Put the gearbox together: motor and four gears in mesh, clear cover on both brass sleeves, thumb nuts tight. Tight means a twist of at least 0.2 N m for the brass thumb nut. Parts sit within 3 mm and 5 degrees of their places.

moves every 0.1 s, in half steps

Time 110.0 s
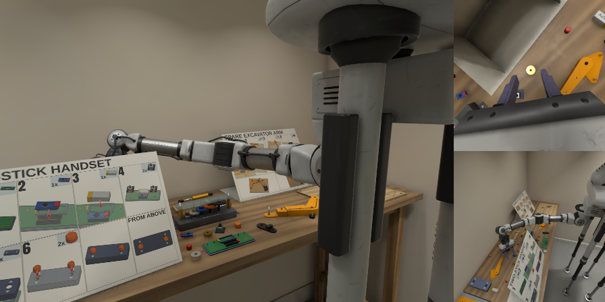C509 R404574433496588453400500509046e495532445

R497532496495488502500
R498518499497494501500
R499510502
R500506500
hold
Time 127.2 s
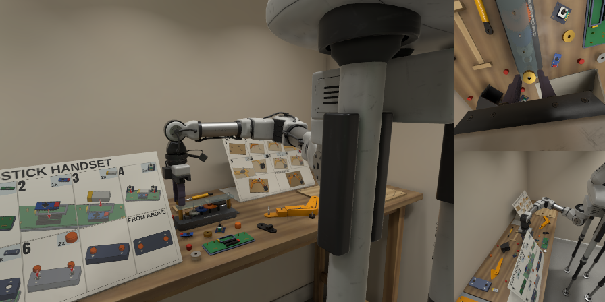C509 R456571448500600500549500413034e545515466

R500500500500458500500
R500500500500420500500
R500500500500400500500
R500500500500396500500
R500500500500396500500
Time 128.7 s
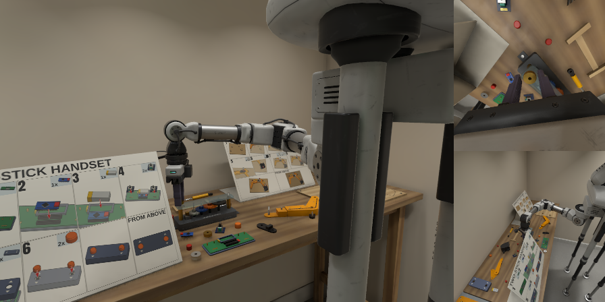C509 R456571448500600500494500600034e544520467

R500500500500404500500
R500500500500438500500
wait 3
R500500500500500500466
hold
hold
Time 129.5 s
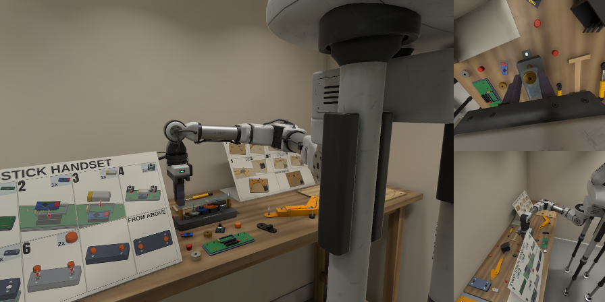C509 R456571448500600500458500591034e544521467

hold
hold
hold
R500500500500524500500
R500500500500564500500e500502500
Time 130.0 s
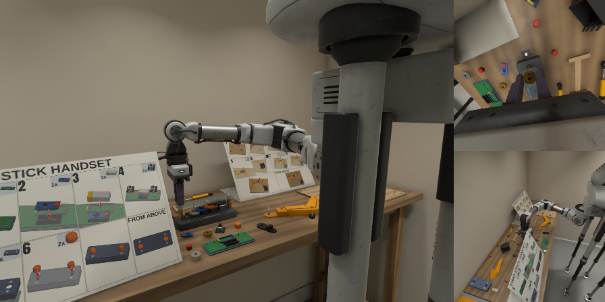C509 R456571448500600500464500593025e544520467

R501500498500592500500
R501500498500602500500
R501500498500604500500
R501500498500604500500
R501500498500602500500e500498500
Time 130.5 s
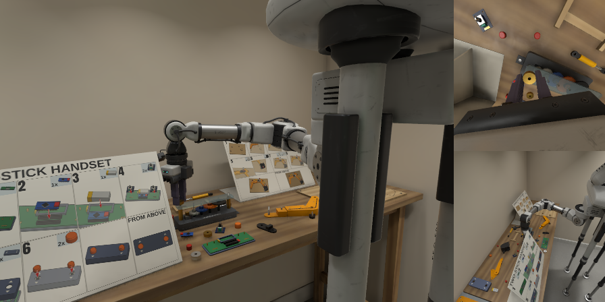C509 R456571448500600500552500585025e544519467

R501500498500602500500
R501500498500604500500
R501500498500604500500
R499500497498602499500
R499500497498602499500e500496500
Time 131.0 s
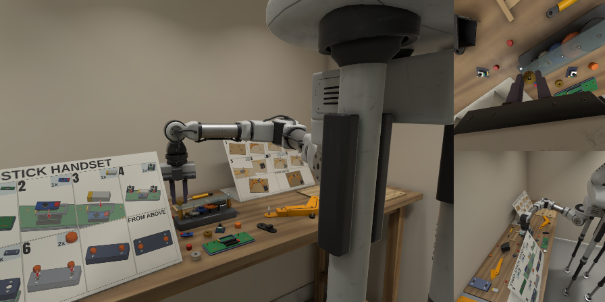C509 R456571448500600500600500507025e544517467

R499500497500604500500
R499500497500604500500
R499500497500602500500
R499500497499602502500e498496499
R499500497499580502500
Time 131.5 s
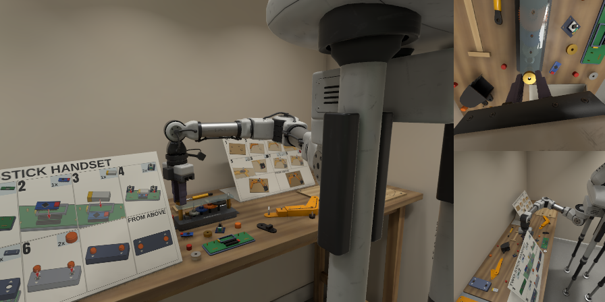C509 R456571448500600500563500422025e545515466

R497500496500540500500
hold
hold
R498500499499500502510
R498500499499500502508
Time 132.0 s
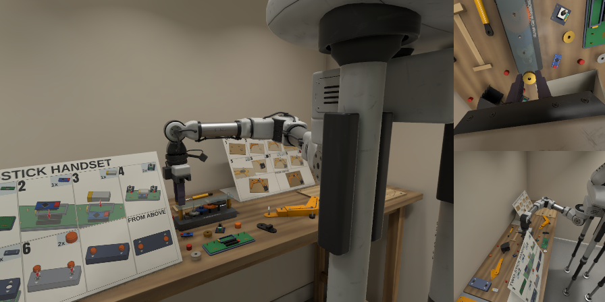C509 R456571448501600500547500412025e545514466

hold
hold
R500500500500492500500
R500500500500456500500
R500500500500418500500
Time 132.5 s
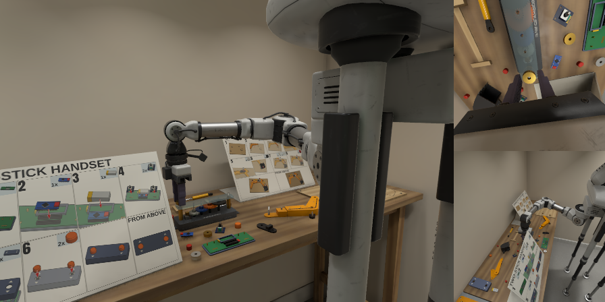C509 R456571448500600500559500419033e545515466

R500500500500400500500
R500500500500398500500
R500500500500398500500
R500500500500396500500
R500500500500396500500e497514501
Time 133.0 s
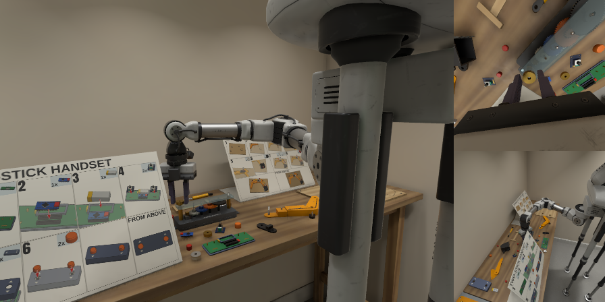C509 R456571448500600500600500500033e545517467

R500500500500398500500
R500500500500398500500
R500500500500396500500
R500500500500396500500
R500500500499398502500
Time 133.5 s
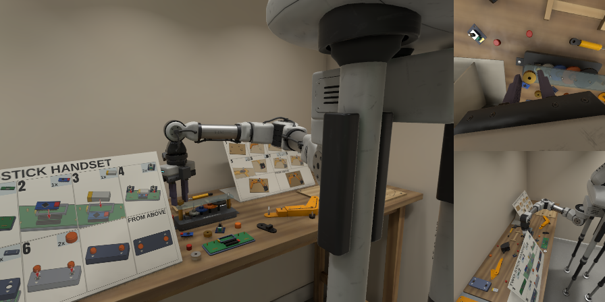C509 R456571448500600500557500582033e544519467

R500500500499398502500
R500500500500398500500
R500500500500396500500e496512500
R500500500500404500500
R500500500500440500500
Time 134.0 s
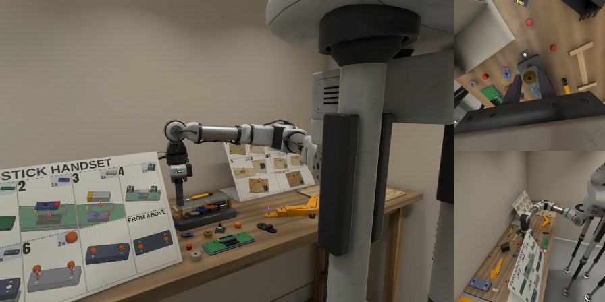C509 R456571448500600500475500597033e544521467

R500500500500478500500
hold
hold
R500500500500500500467
hold
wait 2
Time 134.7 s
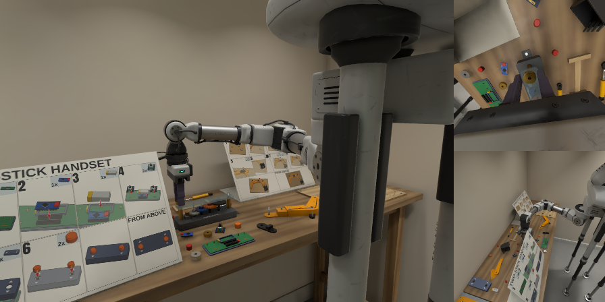C509 R456571448500600500458500591032e544521467

hold
hold
R500500500500508500500
R500500500500544500500
R500500500500582500500
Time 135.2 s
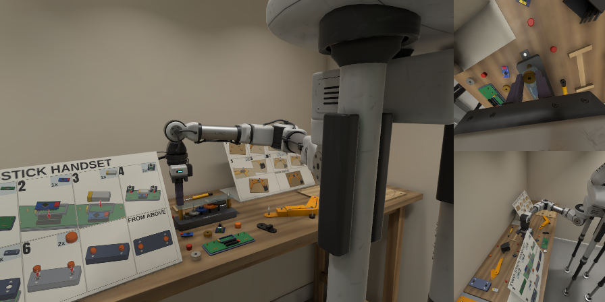C509 R456571448500600500479500598025e544521467

R500500500500598500500
R501500498500602500500e500500500
R501500498500604500500
R501500498500604500500
R501500498500602500500
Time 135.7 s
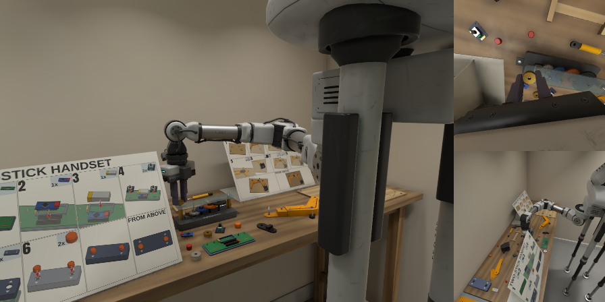C509 R456571448500600500568500573025e544520467

R501500498500602500500
R499500497500602500500
R499500497500604500500e500498500
R499500497498604499500
R499500497498602499500
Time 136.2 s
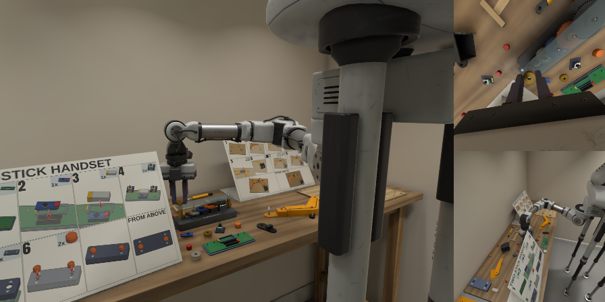C509 R456571448500600500600500496025e545518467

R499500497500602500500
R499500497500604500500
R499500497500604500500
R499500497500596500500e498494499
R499500497499560502500
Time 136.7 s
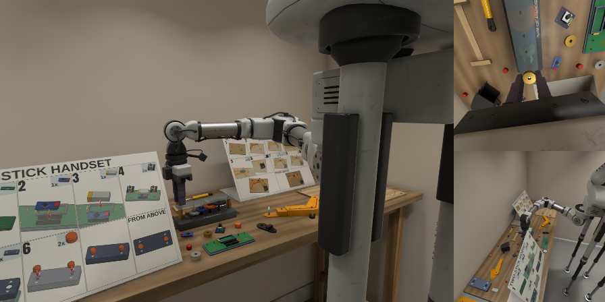C509 R456571448500600501551500414025e545514466

hold
hold
R498500499500500500500
hold
R498500499500498500510
R499500497500498500508
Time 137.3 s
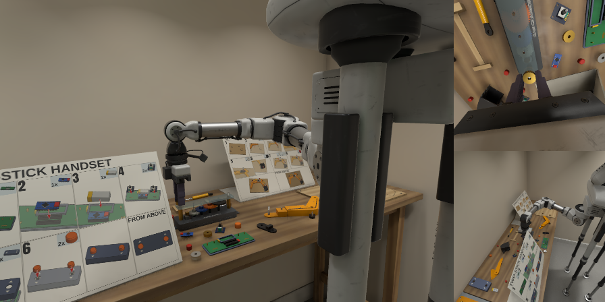C509 R456571448500600500547500412025e545515466

hold
hold
hold
hold
R499500502500492500500
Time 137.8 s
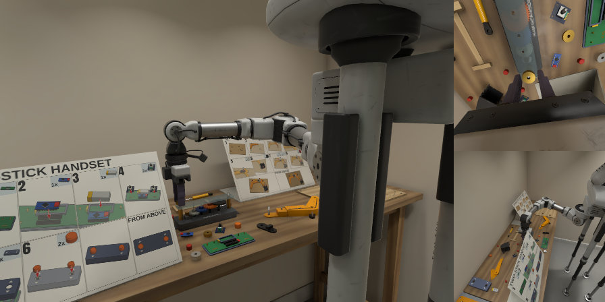C509 R456571448500600500548500412033e545514466

R499500502500458500500
R500500500500420500500
R500500500500400500500
R500500500500396500500
R500500500500398500500
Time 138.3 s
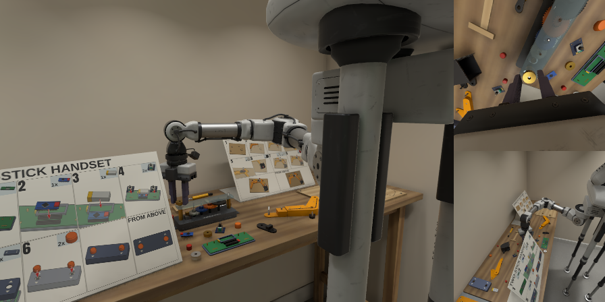C509 R456571448500600500593500463033e545516467

R500500500500398500500
R500500500500396500500e497514501
R500500500500396500500
R500500500500398500500
R500500500500398500500
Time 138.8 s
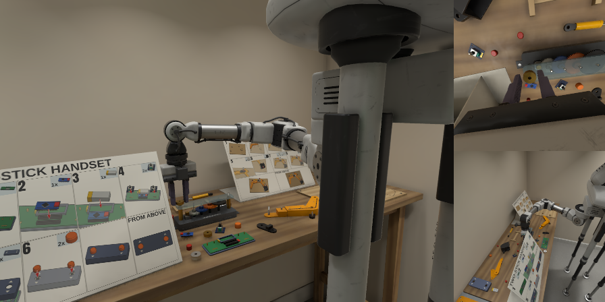C509 R456571448500600500579500562033e544519467

R500500500500396500500
R500500500500396500500
R500500500500398500500
R500500500500398500500
R500500500500398500500e502512501
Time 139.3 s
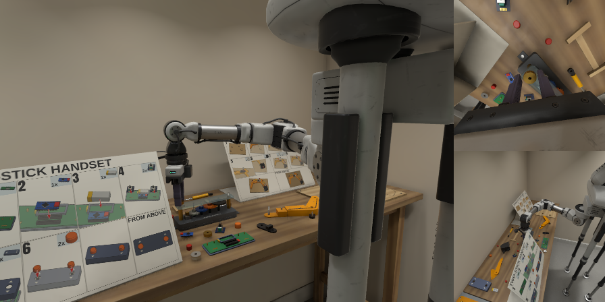C509 R456571448500600500494500600033e544520467

R500500500500404500500
R500500500500440500500
R500500500500478500500
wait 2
R500500500500500500467
hold
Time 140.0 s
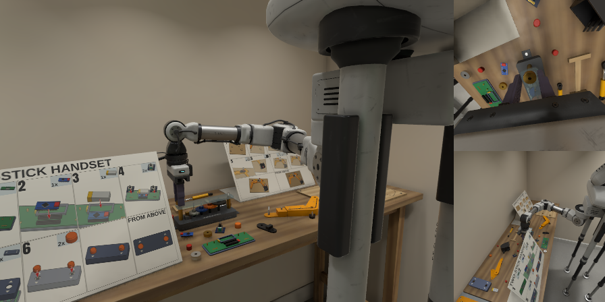C509 R456571448500600500459500591033e544521467

hold
hold
hold
hold
R500500500500508500500
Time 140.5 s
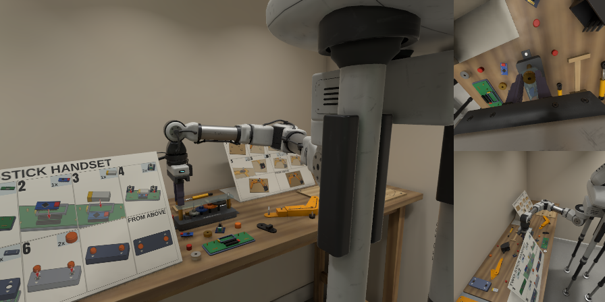C509 R456571448500600500459500591025e544521467

R500500500500542500500
R500500500500580500500
R501500498499600502500
R501500498499602502500e500500500
R501500498498602499500
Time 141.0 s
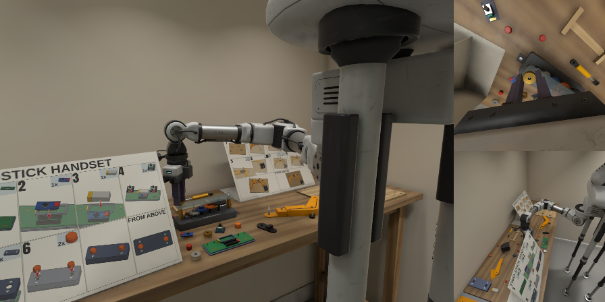C509 R456571448500600500535500594025e544520467

R501500498498602499500
R501500498500604500500
R501500498500604500500
R501500498500602500500e500500500
R499500497498602499500
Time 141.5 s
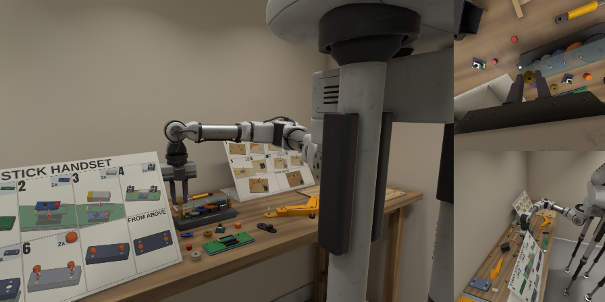C509 R456571448500600501594500534025e545518467

R499500497498602499500
R499500497500602500500
R499500497500602500500
R499500497500604500500
R499500497499604502500e498496499
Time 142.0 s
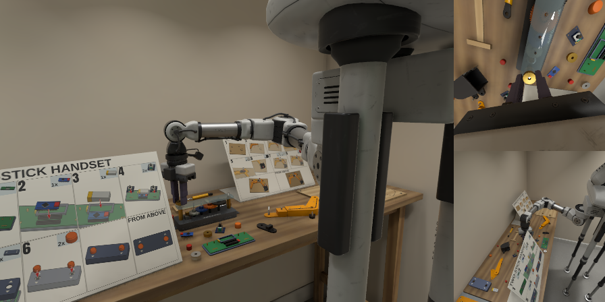C509 R456571448500600500576500435025e545515466

R499500497499596502500
R499500497500560500500
hold
hold
hold
R498500499499500502510
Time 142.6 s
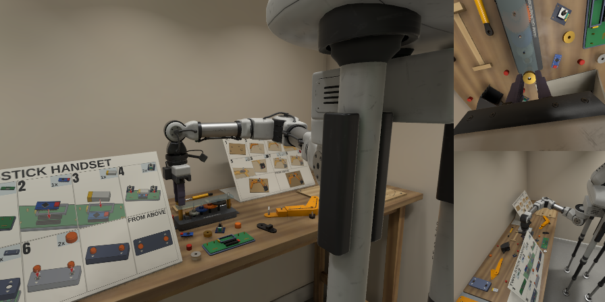C509 R456571448500600500548500412025e545515466

R498500499499500502508
hold
hold
R500500500500476500500
R500500500500436500500
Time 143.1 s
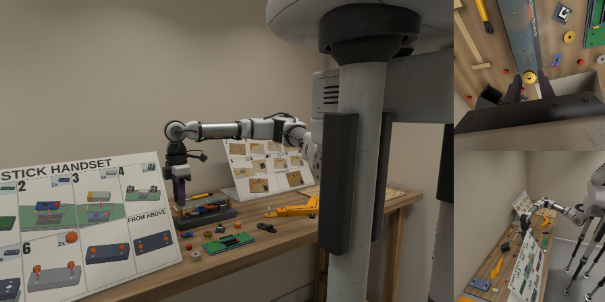C509 R456571448500600500549500413033e545515466

R500500500500408500500
R500500500500398500500
R500500500500396500500
R500500500500398500500
R500500500502398501500e497514501
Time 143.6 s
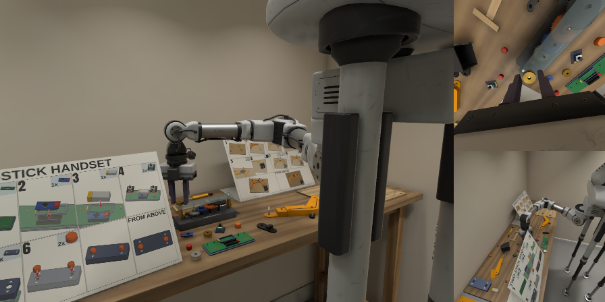C509 R456571448500600500600500490033e545517467

R500500500502398501500
R500500500500398500500
R500500500500396500500
R500500500500396500500
R500500500500398500500
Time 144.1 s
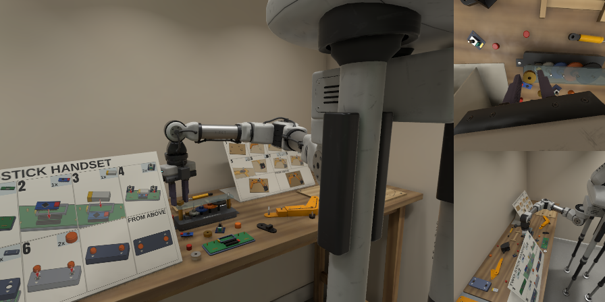C509 R456571448500600500565500576033e544519467

R500500500500398500500
R500500500500398500500e496512500
R500500500500398500500
R500500500500398500500
R500500500500420500500
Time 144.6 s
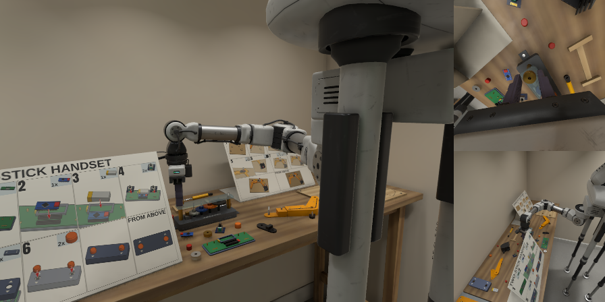C509 R456571448500600500476500597033e544521467

R500502500500460500500
hold
R500500500
hold
hold
R500500500500500500467
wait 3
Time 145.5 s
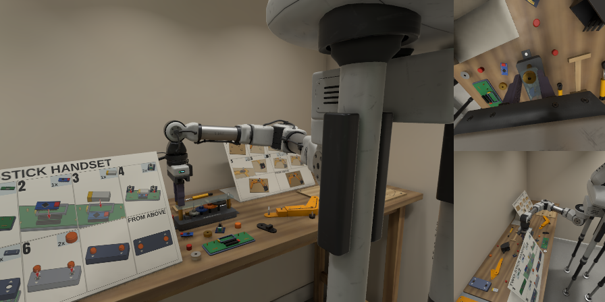C509 R456571448500600500459500591032e544521467

hold
hold
R500500500500508500500
R500500500500542500500
R500500500500580500500
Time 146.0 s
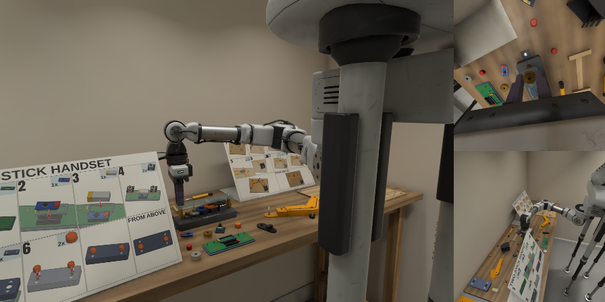C509 R456571448500600500471500596025e544521467

R501500498500600500500
R501500498500602500500e500500500
R501500498500602500500
R501500498500602500500
R501500498500602500500
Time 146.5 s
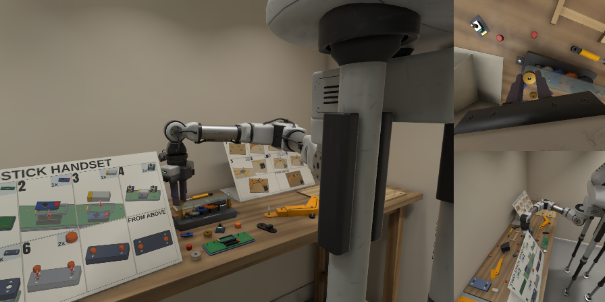C509 R456571448500600500560500580025e544520467

R501500498500602500500
R501500498500604500500e500498500
R499500497500604500500
R499500497500602500500
R499500497500602500500
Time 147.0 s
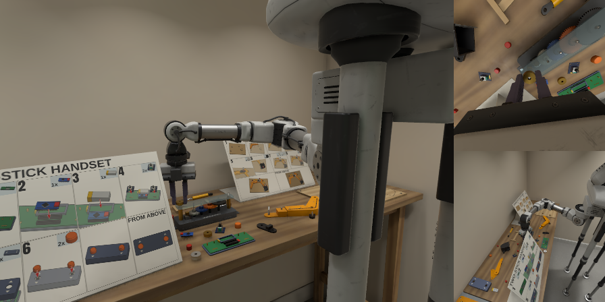C509 R456571448500600500600500496025e544518467

R499500497500602500500
R499500497499602502500
R499500497499602502500e504496500
R499500497500596500500
R499500497500560500500
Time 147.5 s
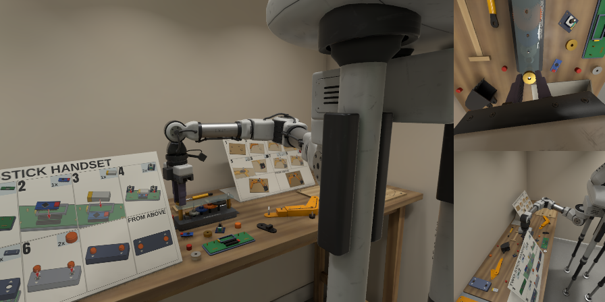C509 R456571448500600500563500422025e545515466

R498500499500522500500
hold
hold
R499500497499500502510
R499500497499500502509
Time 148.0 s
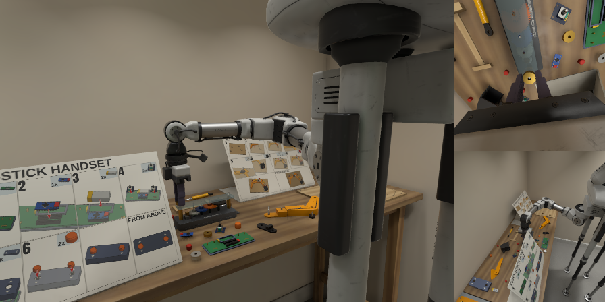C509 R456571448500600500547500412025e545515466

R498500499500498500500
hold
hold
hold
R500500500500492500500
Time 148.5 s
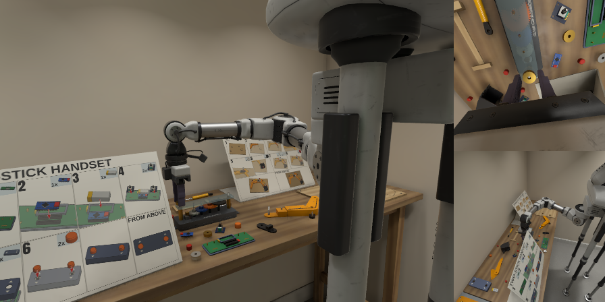C509 R456571448500600500548500412034e545515466

R500500500500458500500
R500500500500420500500
R500500500500400500500
R500500500500398500500e499518502
R500500500500398500500
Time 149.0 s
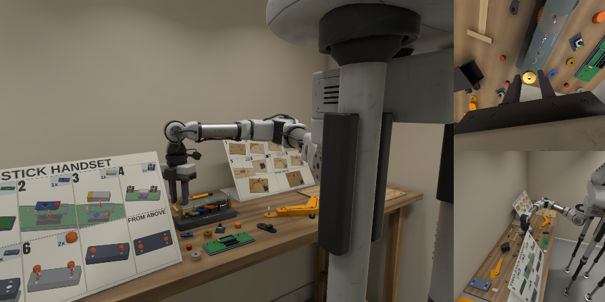C509 R456571448500600500593500462034e545517467

R500500500500398500500
R500500500500396500500
R500500500500396500500
R500500500500398500500
R500500500500398500500
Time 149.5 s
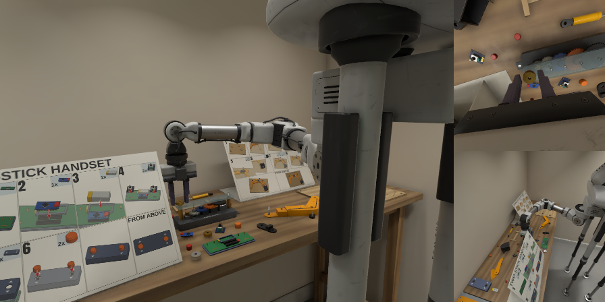C509 R456571448500600500584500554034e544519467

R500500500500398500500
R500500500500398500500
R500500500500398500500
R500500500499398502500e502514501
R500500500499396502500
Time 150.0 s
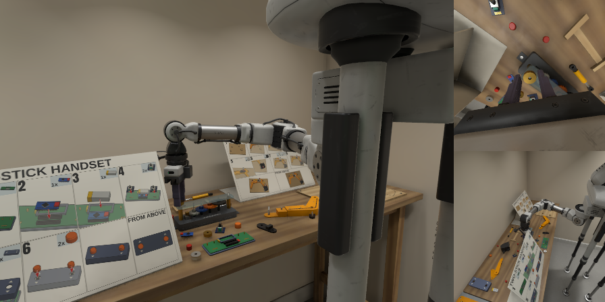C509 R456571448500600500505500600034e544521467

R500500500500404500500
R500500500500440500500
R500502500500478500500
hold
hold
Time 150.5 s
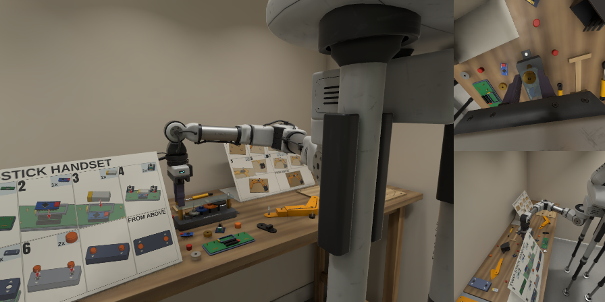C509 R456571448500600500459500591034e544522467

R500500500500500500466
hold
hold
hold
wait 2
R500500500500508500500
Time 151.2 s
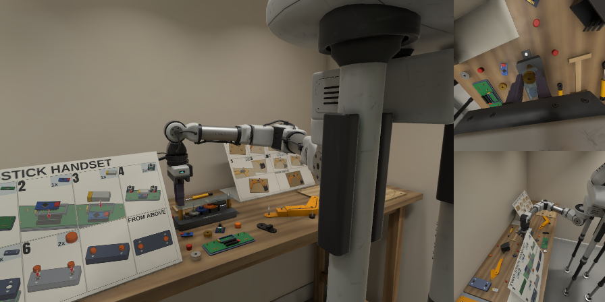C509 R456571448500600500459500591025e544522467

R500500500500544500500
R500500500500582500500
R500500500500598500500e500500500
R501500498500602500500
R501500498500602500500
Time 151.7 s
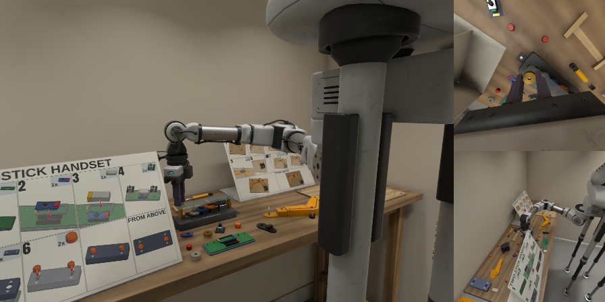C509 R456571448500600500527500596025e544521467

R501500498500602500500
R501500498500602500500
R501500498500604500500
R501500498498604499500e500500500
R499500497498602499500
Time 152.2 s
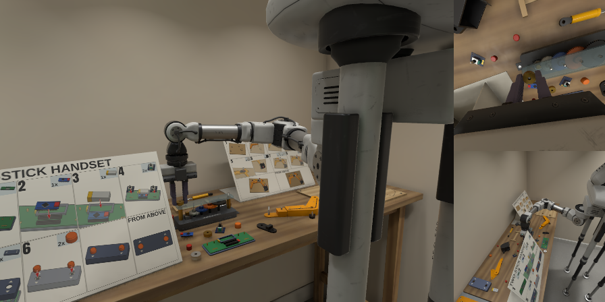C509 R456571448500600500594500533025e545519467

R499500497500602500500
R499500497500602500500
R499500497500602500500
R499500497500602500500
R499500497500604500500e500496500
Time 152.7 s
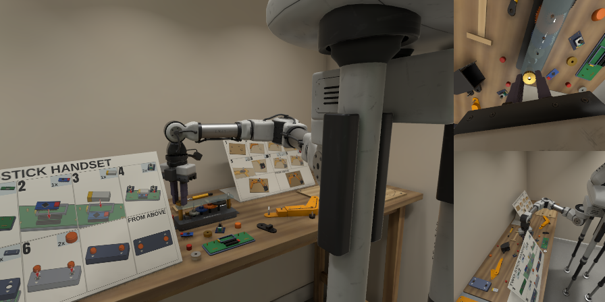C509 R456571448500600501582500442025e545516466

R499500497499596502500
R499500497499560502500
hold
hold
R498500499500500500500
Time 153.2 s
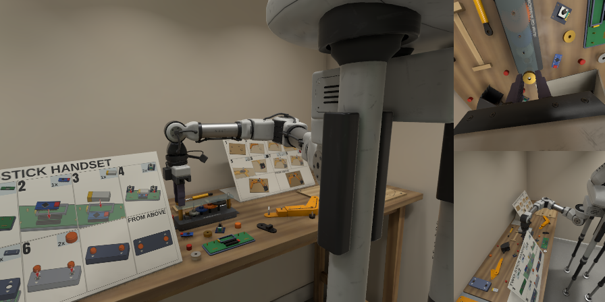C509 R456571448500600500547500412025e545515467

hold
R498500499500498500510
R498500499500498500509
hold
hold
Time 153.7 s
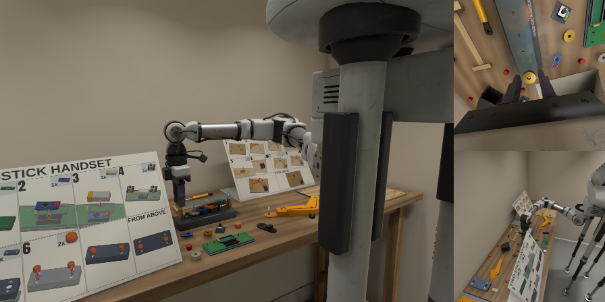C509 R456571448500600500547500412035e545515466

R500500500500492500500
R500500500500458500500
R500500500500420500500
R500500500500400500500
R500500500500398500500
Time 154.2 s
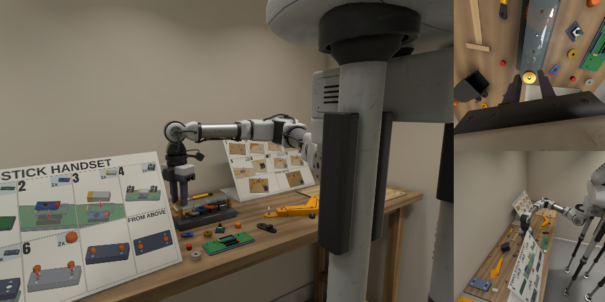C509 R456571448500600500584500445034e545516467

R500500500500398500500
R500500500500398500500e497516501
R500498500500398500500
R500500500500398500500
R500500500500398500500
